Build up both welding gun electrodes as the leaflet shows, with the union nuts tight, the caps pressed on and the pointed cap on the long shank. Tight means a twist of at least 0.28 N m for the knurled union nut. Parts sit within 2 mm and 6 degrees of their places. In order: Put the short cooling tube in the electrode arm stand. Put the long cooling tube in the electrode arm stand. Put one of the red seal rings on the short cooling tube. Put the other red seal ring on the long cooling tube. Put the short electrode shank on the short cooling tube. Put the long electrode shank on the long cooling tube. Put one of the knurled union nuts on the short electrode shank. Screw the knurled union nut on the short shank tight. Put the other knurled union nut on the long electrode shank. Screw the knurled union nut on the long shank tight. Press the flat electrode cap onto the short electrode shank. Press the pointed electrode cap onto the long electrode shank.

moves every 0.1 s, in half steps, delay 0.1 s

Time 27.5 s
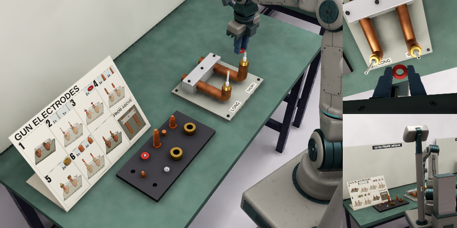C548 R550733540500600500575500566025e595645469

R523538532
R507526511
hold
hold
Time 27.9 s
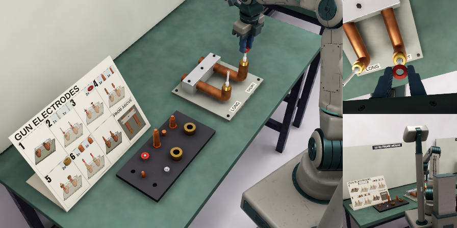C548 R555739546500600500575500566025e598649476

hold
R498510499
R498522499
R501534498
R500540500
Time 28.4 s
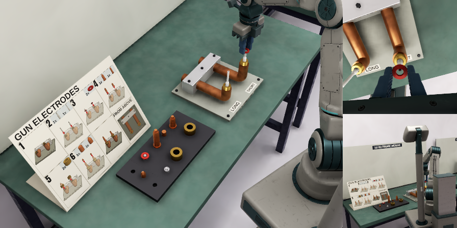C548 R555741546500600500575500566025e597650477

R500540500
R500538500
R501530498
R500520500
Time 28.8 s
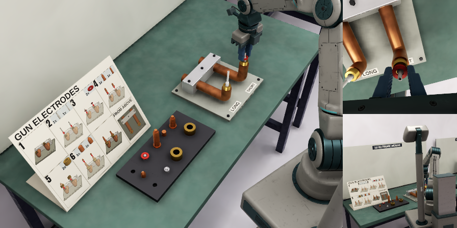C548 R555749546500600500575500566025e597652480

R500508500
hold
hold
R500502500497500500519
R500500500
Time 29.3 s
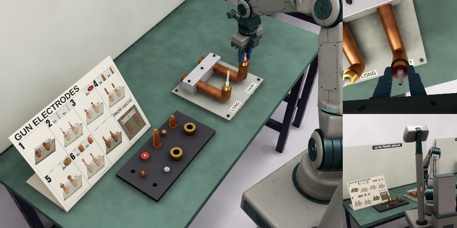C548 R555751546500600501575500566025e597652481

R500498500
R500492500
R500474500
R498452499
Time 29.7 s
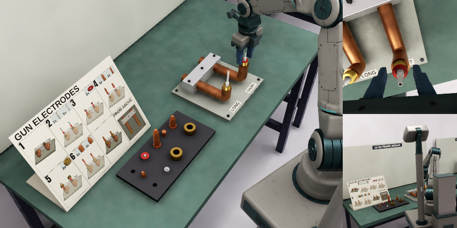C548 R555751546500600499575500566044e597652480

R492426491
R481416479
R455432457
R432460432
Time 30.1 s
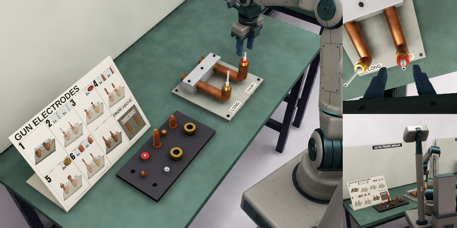C548 R552736543500600500576500566044e596647473

R415486415500500500500
R412500409
R410508408e475492477
R410510408e475496484
